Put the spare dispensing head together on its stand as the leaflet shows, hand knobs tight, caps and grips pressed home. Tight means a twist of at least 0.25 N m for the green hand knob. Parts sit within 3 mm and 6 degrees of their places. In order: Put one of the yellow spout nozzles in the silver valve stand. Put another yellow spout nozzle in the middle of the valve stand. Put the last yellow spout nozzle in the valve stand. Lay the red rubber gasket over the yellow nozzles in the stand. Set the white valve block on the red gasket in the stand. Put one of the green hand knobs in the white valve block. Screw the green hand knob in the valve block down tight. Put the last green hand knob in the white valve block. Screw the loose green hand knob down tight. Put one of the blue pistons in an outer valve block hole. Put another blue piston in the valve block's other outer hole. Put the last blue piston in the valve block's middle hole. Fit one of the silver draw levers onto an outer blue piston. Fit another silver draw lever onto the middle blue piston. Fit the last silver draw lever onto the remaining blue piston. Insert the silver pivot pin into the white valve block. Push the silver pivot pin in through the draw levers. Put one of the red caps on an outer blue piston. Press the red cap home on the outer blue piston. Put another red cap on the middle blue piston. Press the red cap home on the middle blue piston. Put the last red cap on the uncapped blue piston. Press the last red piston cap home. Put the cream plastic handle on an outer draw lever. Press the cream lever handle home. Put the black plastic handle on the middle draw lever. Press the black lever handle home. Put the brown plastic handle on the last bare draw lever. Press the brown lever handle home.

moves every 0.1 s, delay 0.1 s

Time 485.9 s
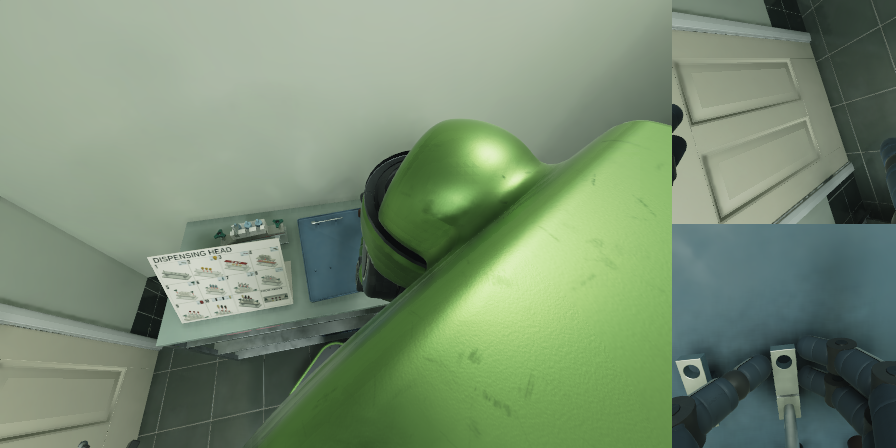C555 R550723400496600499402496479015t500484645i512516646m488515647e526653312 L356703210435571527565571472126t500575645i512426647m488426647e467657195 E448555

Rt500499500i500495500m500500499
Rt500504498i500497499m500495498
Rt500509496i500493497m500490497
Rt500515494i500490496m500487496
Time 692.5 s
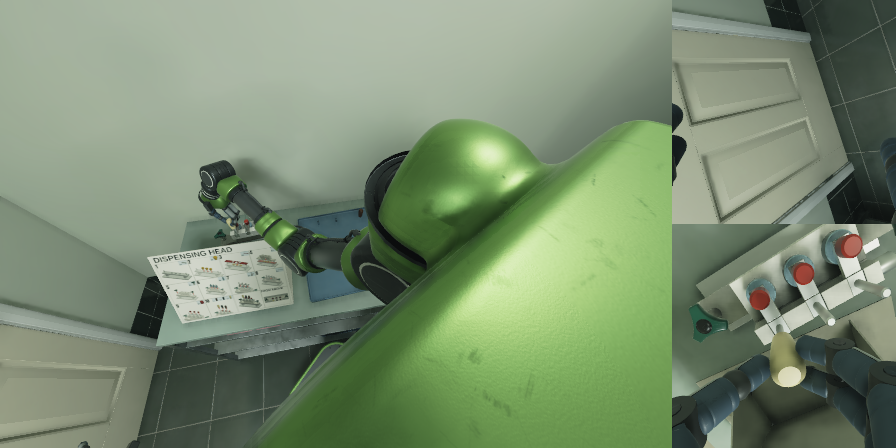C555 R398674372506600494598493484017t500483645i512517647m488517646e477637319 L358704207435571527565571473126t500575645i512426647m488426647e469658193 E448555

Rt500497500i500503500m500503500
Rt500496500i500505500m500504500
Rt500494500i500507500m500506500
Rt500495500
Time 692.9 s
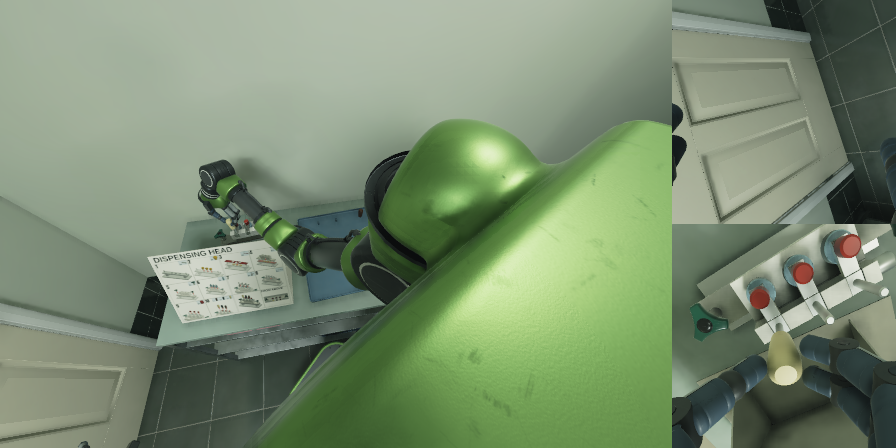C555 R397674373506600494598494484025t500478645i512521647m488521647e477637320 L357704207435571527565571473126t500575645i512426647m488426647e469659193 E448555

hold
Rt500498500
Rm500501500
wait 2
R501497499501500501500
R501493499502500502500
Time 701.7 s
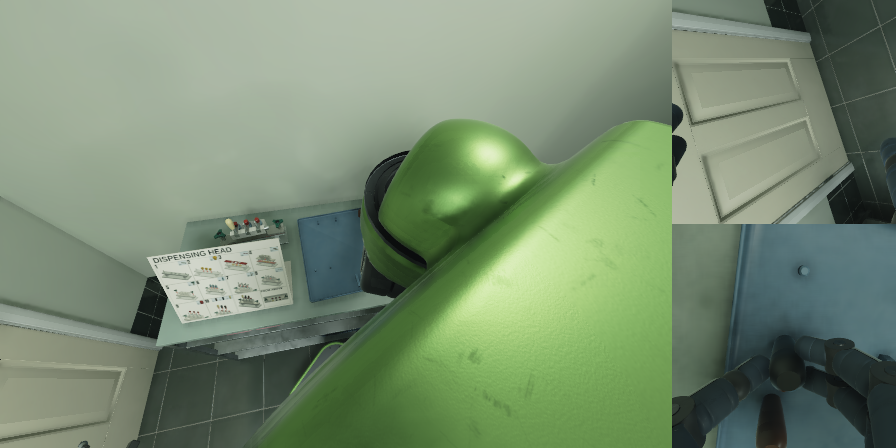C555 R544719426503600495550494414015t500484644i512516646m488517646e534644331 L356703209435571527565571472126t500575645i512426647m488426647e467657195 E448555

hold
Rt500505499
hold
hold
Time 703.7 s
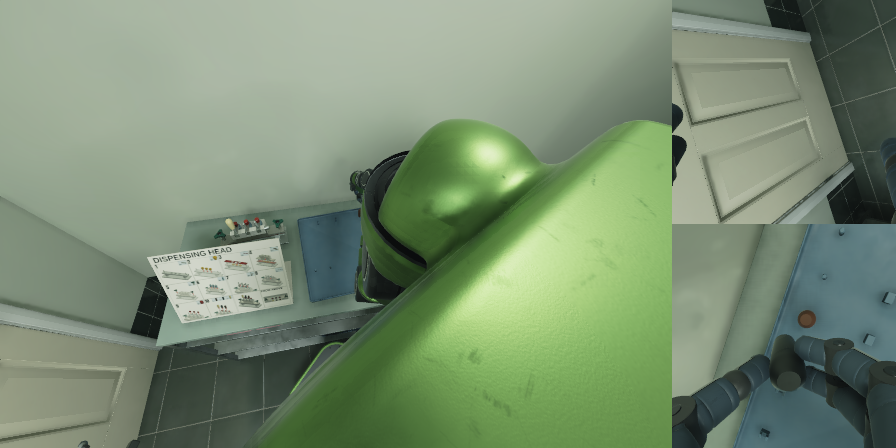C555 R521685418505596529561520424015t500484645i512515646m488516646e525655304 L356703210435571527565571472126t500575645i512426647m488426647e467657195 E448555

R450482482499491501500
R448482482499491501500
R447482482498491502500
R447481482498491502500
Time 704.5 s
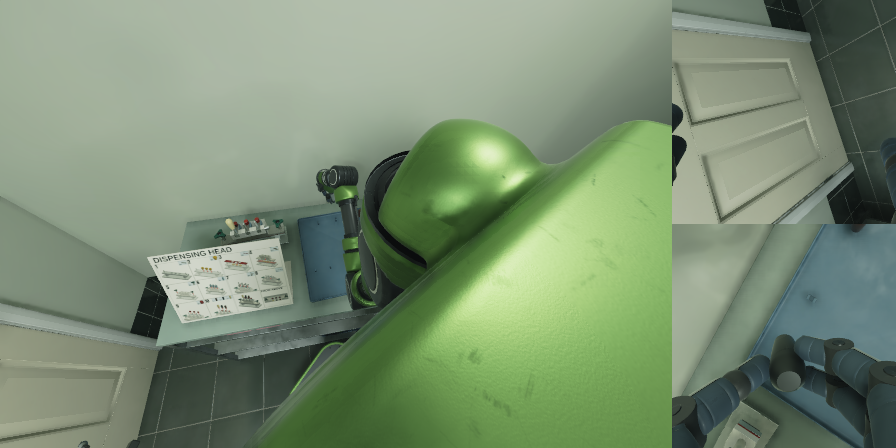C555 R487674407498596526575519437015t500484645i512515646m488516646e519656303 L356703210435571527565571472126t500575645i512426647m488426647e467657195 E448555

R449485482497492501500
R449486482497491501500
R450487483496491500500
R451488483496491500500
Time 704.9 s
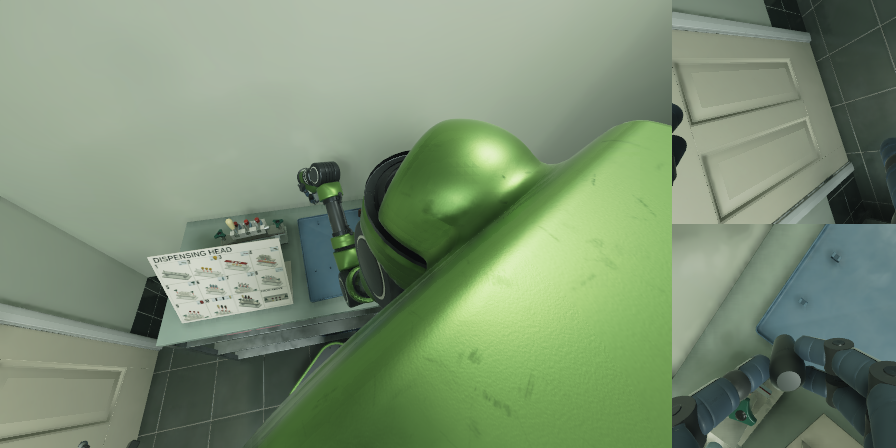C555 R470669401495597523581517444015t500484645i512515646m488516646e515655306 L356703209435571527565571472126t500575645i512426647m488426647e467657195 E448555

R452488481496491500500
R451486479496492500500
R451485478496492500500
R450484479496492499500i500496499m500494498
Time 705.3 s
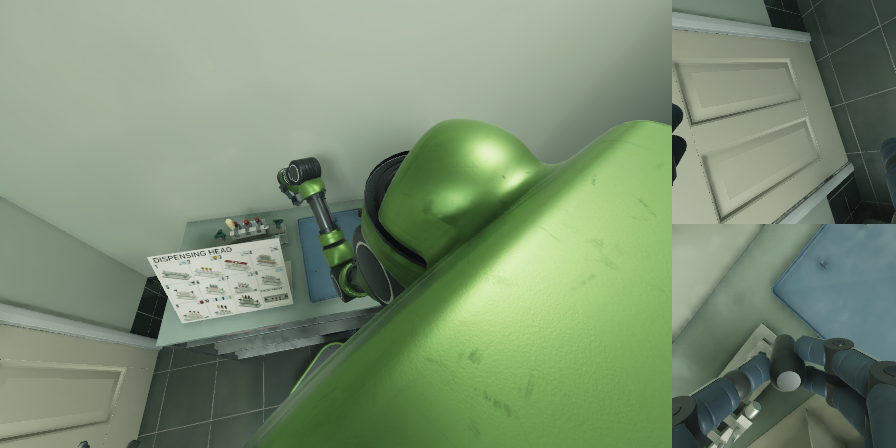C555 R454665395494598518586514451015t500484645i512515646m488516646e509653310 L356703209435571527565571472126t500575645i512426647m488426647e467657195 E448555

R449487480496492499500
R448490481496491498500
R448496480495491498500
R448500480494491497500
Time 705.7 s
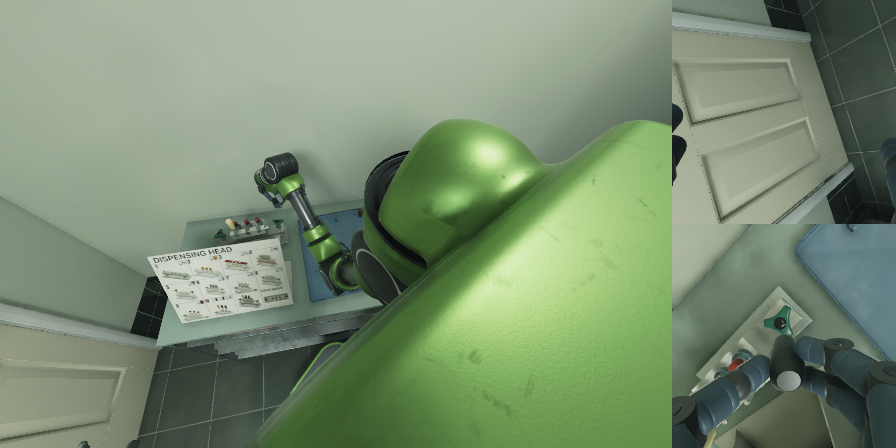C555 R436663387494599512591510460015t500484645i512515646m488516646e501651312 L357704207435571527565571473126t500575645i512426647m488426647e468659193 E448555

R449504478493491496500
R449506478493491495500
R452508479494491495500
R455509482494492495500
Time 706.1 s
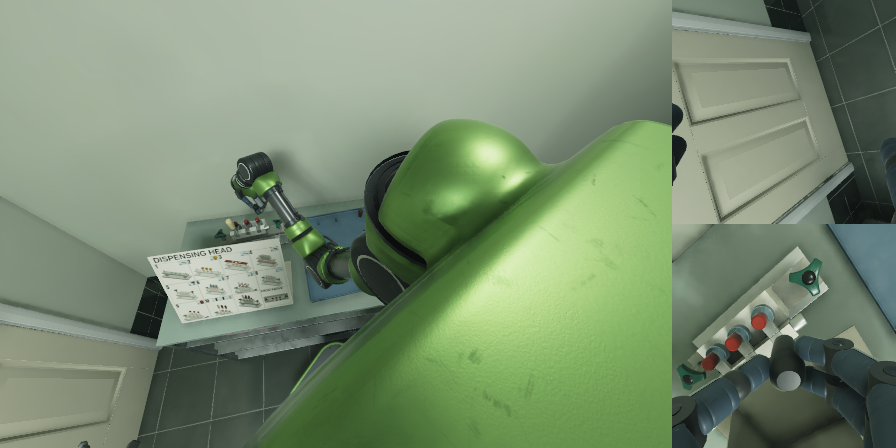C555 R420665380499600504595502468015t500484645i512515646m488516646e491646316 L357704207435571527565571473126t500575645i512426647m488426647e468659193 E448555

R463508485495493495500
R470507488495494496500
R479505491497496497500
R486503494498497498500
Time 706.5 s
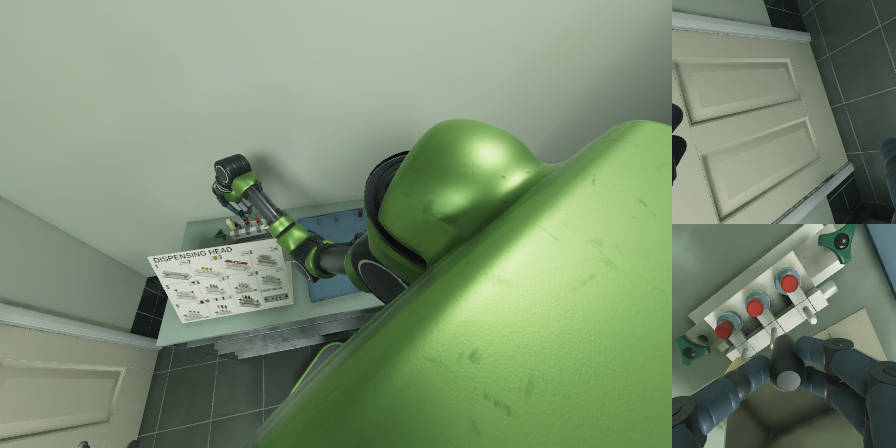C555 R409668376505600499597495475015t500484645i512515646m488516646e484642318 L357704207435571527565571473126t500575645i512426647m488426647e469658193 E448555

hold
R498500498499499500500
hold
hold
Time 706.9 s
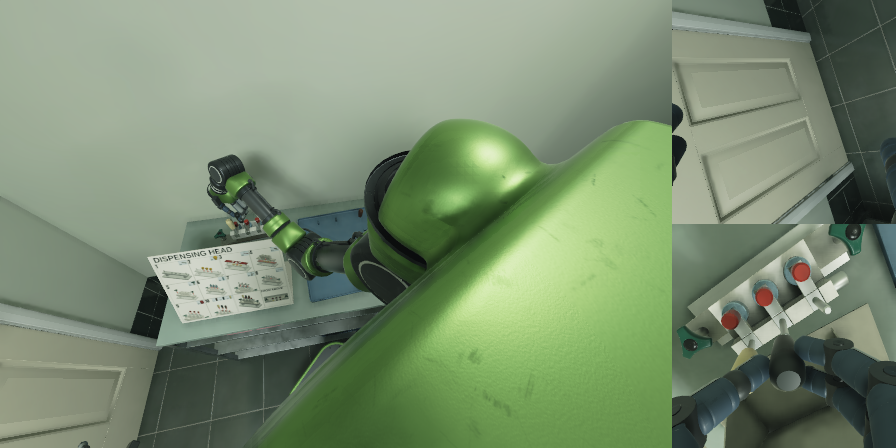C555 R407669375506600498597494477015t500484645i512515646m488516646e482641318 L358704207435571527565571473126t500575645i512426647m488426647e469658193 E448555

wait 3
R501499500
hold
hold
R503503500
R504506500500500501500
R504508500
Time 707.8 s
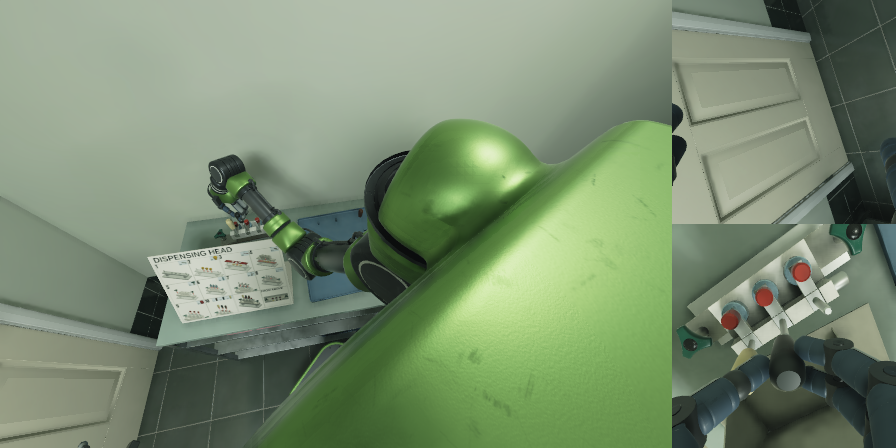C555 R407670375505600498597494477015t500484645i512515646m488516646e483641318 L357704207435571527565571473126t500575645i512426647m488426647e468659193 E448555

R503507500
hold
R501502499
hold
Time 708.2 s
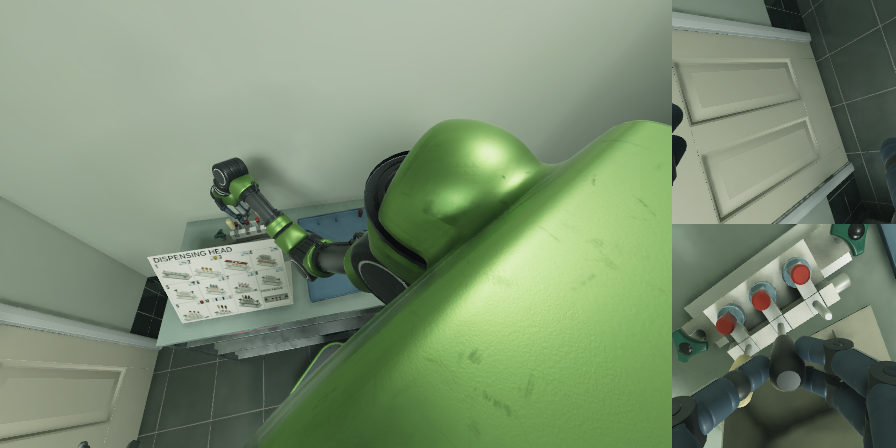C555 R408672375505600497597495477015t500484645i512515646m488516646e483642318 L357704207435571527565571473126t500575645i512426647m488426647e468659193 E448555

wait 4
R501499500
R500500500
R500501500
R500502500
R500503499i500497500
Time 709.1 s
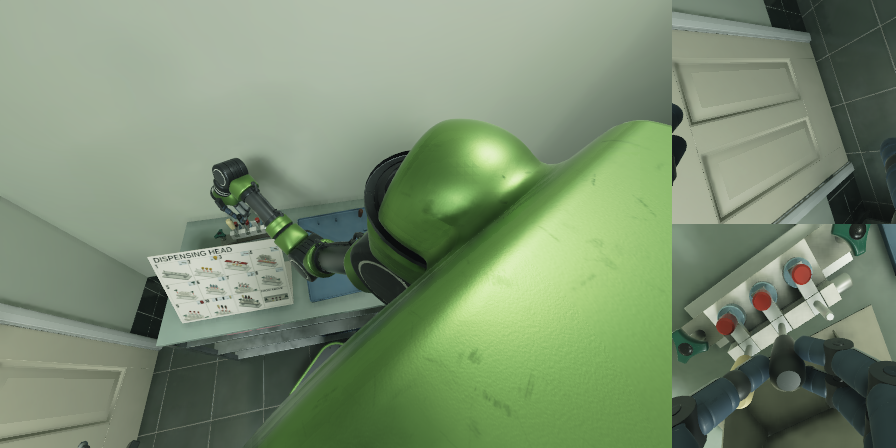C555 R407672375505600497597495477015t500484645i512515646m488516646e483642318 L357704207435571527565571473126t500575645i512426647m488426647e468659193 E448555

R501503499
Ri500496499m500496499
hold
Rt500505498i500496498
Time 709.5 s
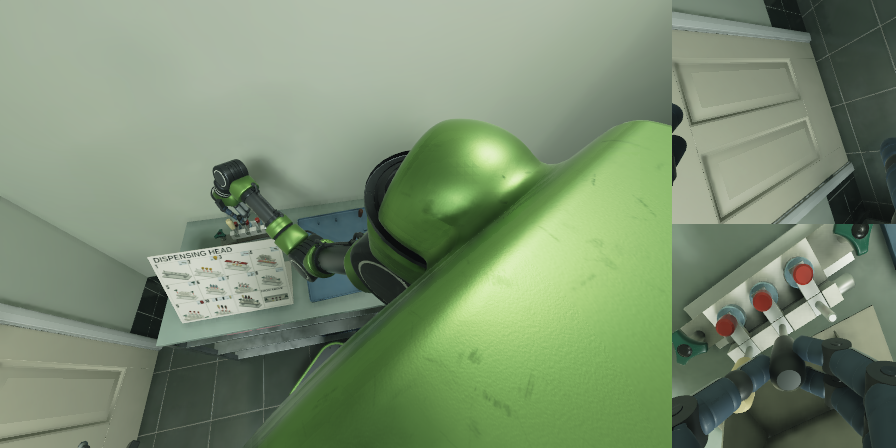C555 R407673375505600498597495477012t500485645i512514646m488515646e484642318 L357704207435571527565571473126t500575645i512426647m488426647e468659193 E448555

Rt500505499
hold
hold
R501502499
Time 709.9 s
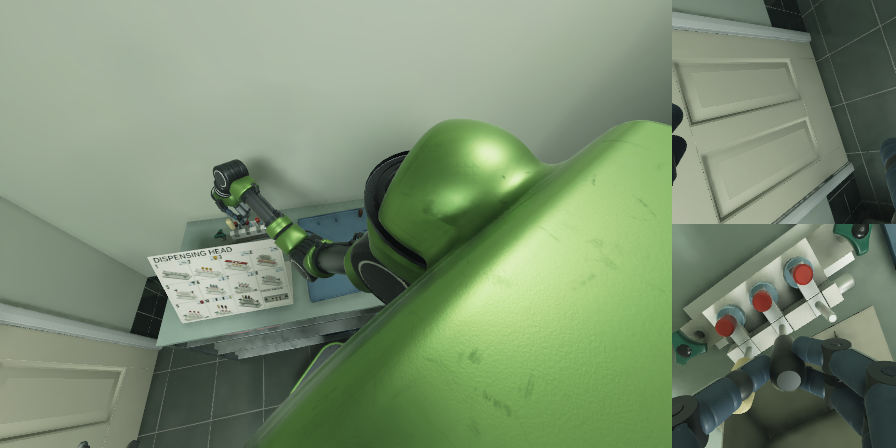C555 R407673375505600497597495477012t500485645i512514646m488515646e484642318 L357704207435571527565571473126t500575645i512426647m488426647e468659193 E448555

R501504499
R501505499
R502504499
hold
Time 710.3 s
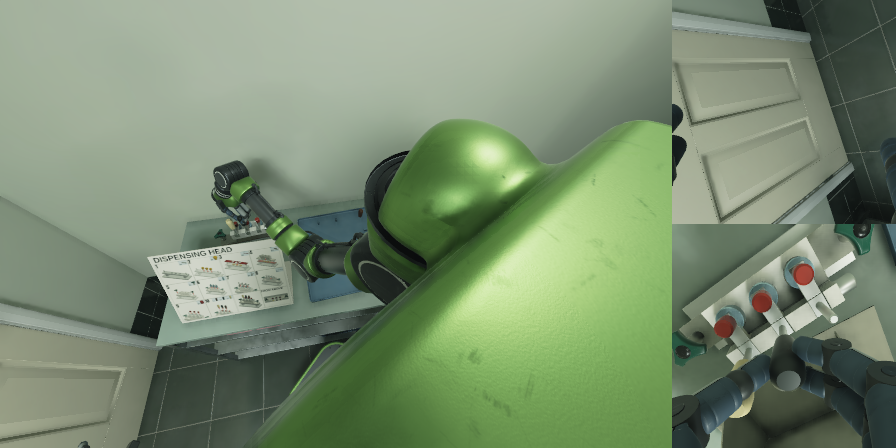C555 R407675375505600497597495477012t500485645i512514646m488515646e484642317 L357704207435571527565571473126t500575645i512426647m488426647e468659193 E448555

hold
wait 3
Rt500502499i500498499m500498499
Rt500499500i500499500m500499500
Rt500498500i500502500m500502500
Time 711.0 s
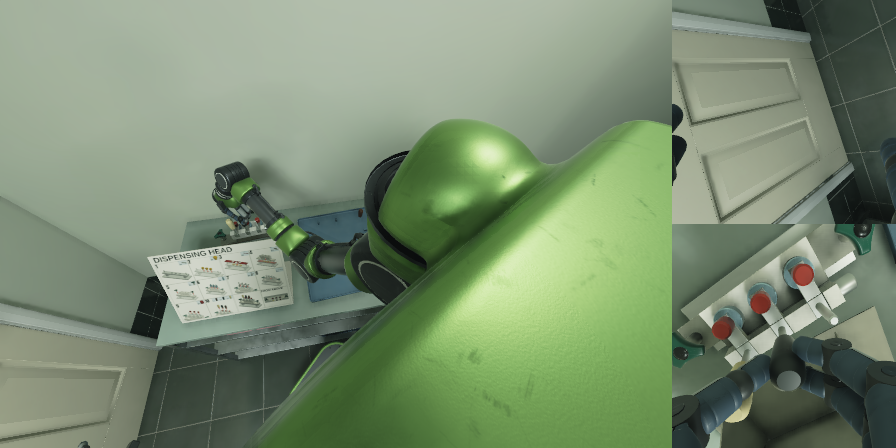C555 R408675375505600498597495477012t500485645i512514646m488515646e484642317 L357704207435571527565571473126t500575645i512426647m488426647e468659193 E448555

Rt500497500i500503500m500503500
Rt500497500i500505500m500505500
Rt500495500i500505500m500505500
hold
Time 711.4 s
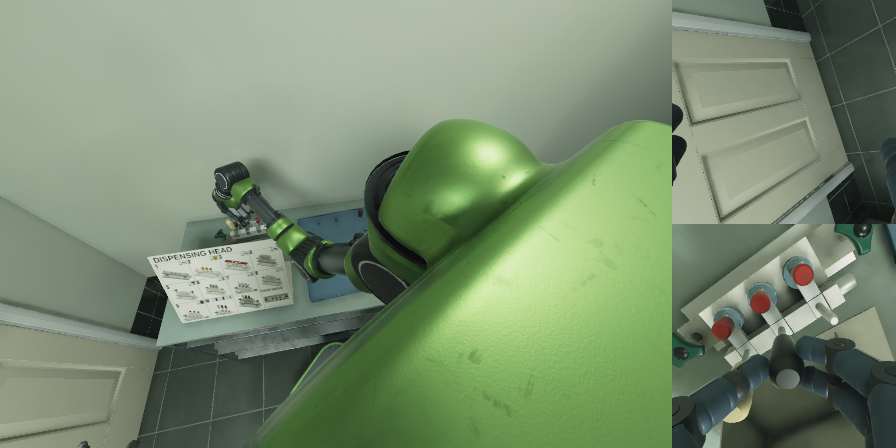C555 R408675375505600497597495477019t500481645i512518646m488518646e484642317 L357704207435571527565571473126t500575645i512426647m488426647e468659193 E448555

Ri500503500
hold
Rt500499500
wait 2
R501497500
R501494500
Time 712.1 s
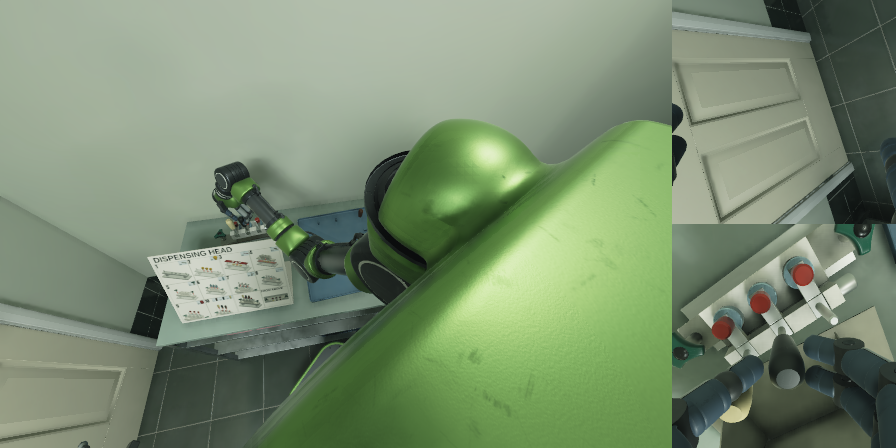C555 R408675375505600497597495477027t500477645i512521646m488521646e484642317 L357704207435571527565571473126t500575645i512426647m488426647e468659193 E448555

R501490500
R500486500
R500484500
R501484500
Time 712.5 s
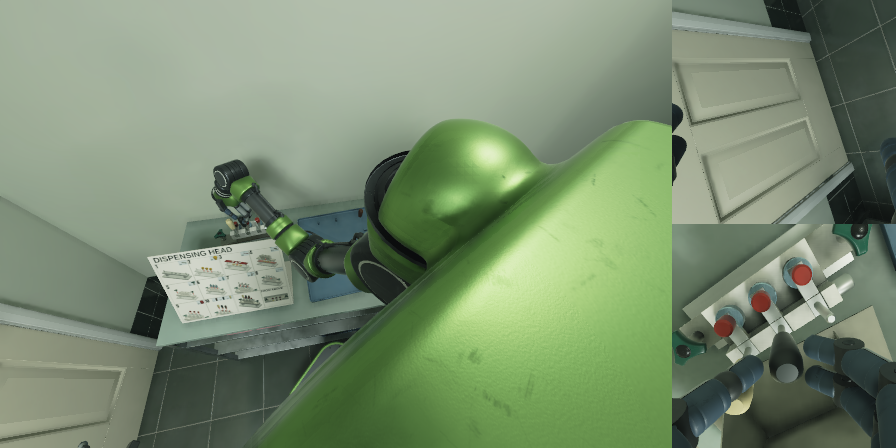C555 R408672375505600497597495477027t500477645i512521646m488521646e483642318 L357704207435571527565571473126t500575645i512426647m488426647e468659193 E448555

R503487499
R506490499t500504500i500497500m500497500
R509494498t500509500i500491500m500496500
R511497498t500504500
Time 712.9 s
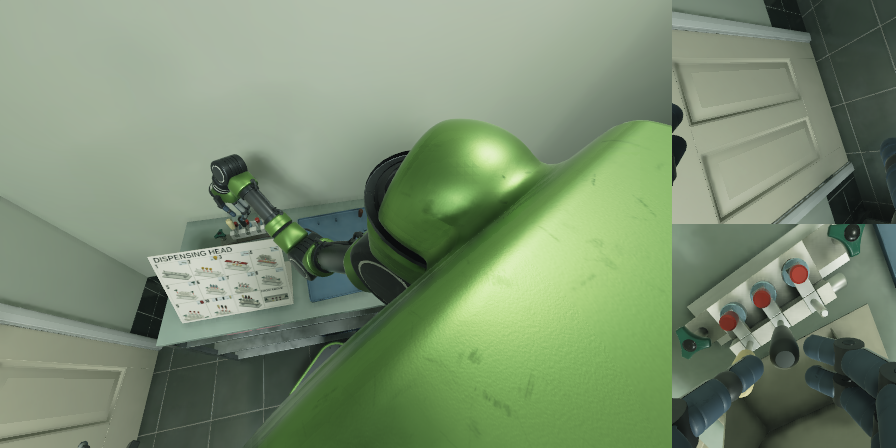C555 R408668375505600498597495477024t500479645i512520646m488520646e483641318 L357704207435571527565571473126t500575645i512426647m488426647e469659193 E448555

R509499498t500504500i500496500m500496500
Rt500503500i500497500m500496500
Rm500496500
R501499499t500501500i500501500m500499500
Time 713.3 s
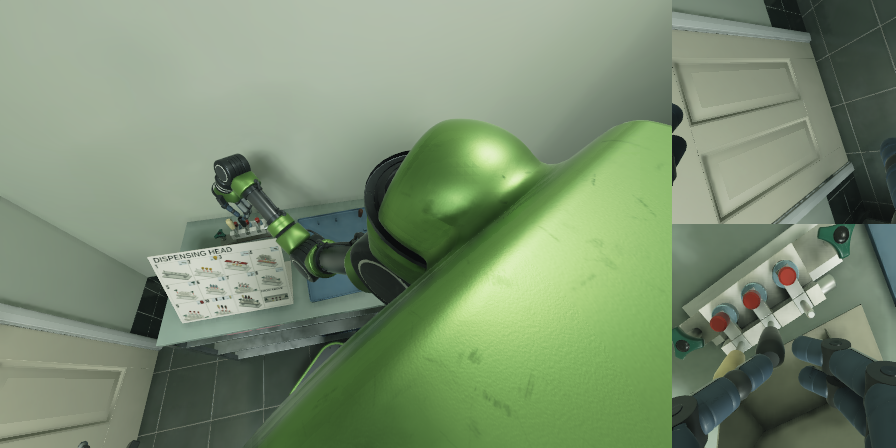C555 R411668375505600498597495477012t500485645i512514646m488516646e484642318 L357704207435571527565571473126t500575645i512426647m488426647e468659193 E448555

Rt500503499i500498499m500498499
Rt500501500i500499500m500498500
Rt500502500m500499500
Rt500504498i500497499m500497499
Rt500505498i500496499m500496499
Rt500500501i500500501m500500501
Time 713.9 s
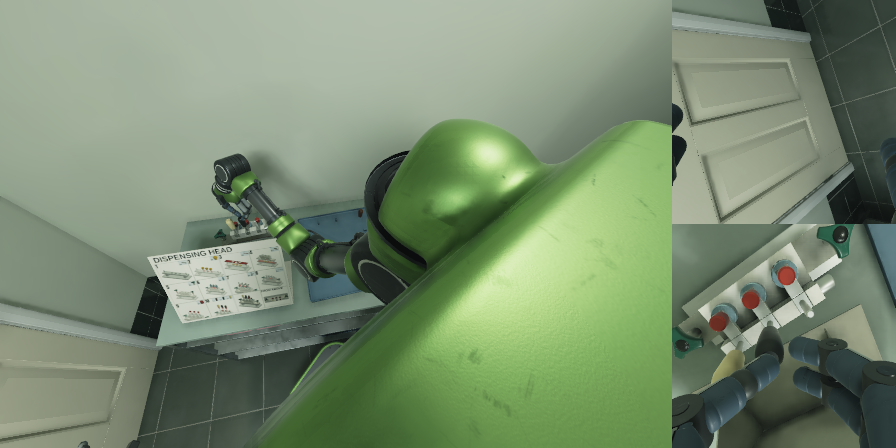C555 R411668375505600498597495477004t500490644i512510645m488511645e485642318 L357704207435571527565571473126t500575645i512426647m488426647e468659193 E448555

R501500499t500501500i500499500m500499500
R502501499t500496502i500502501m500501501
R502503499
R502504500
R501505500
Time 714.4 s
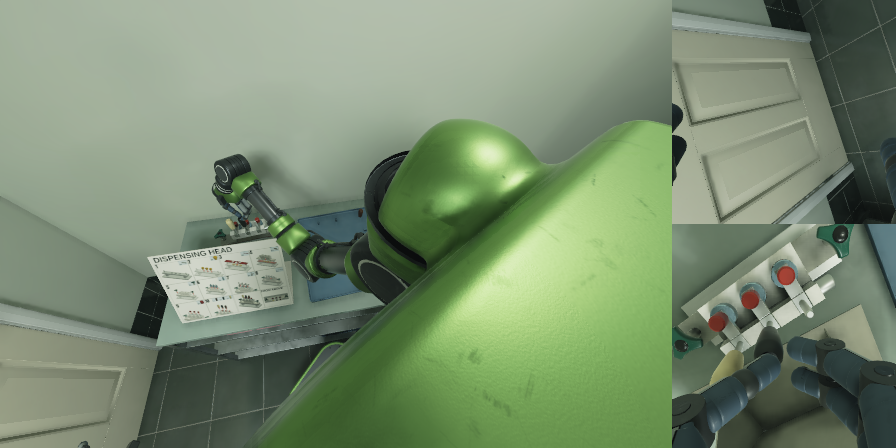C555 R411668375505600498597495477007t500488645i512511646m488512646e485643317 L357704207435571527565571473126t500575645i512426647m488426647e468659193 E448555

R500506500
R500507499
R501509499
R501510499499500499500t500497501
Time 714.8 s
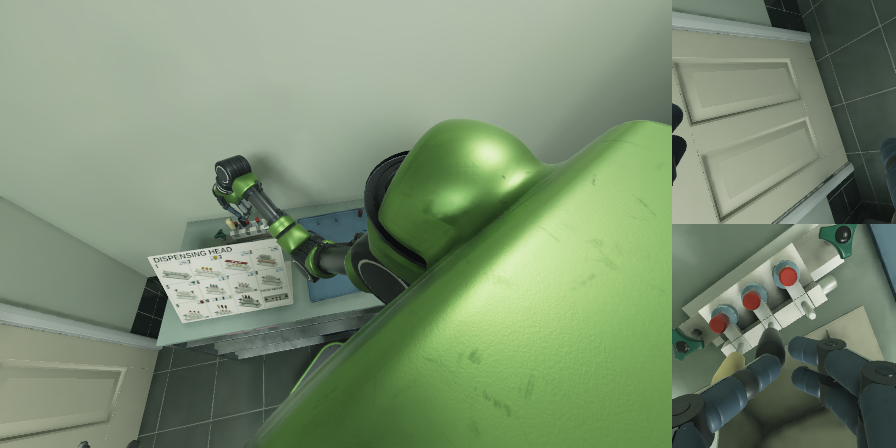C555 R410669375504600498597496477005t500489644i512511646m488512646e485643318 L357704207435571527565571473126t500575645i512426647m488426647e468659194 E448555

R502511499t500496502
Rt500494503
hold
Rt500492504
Rt500491504
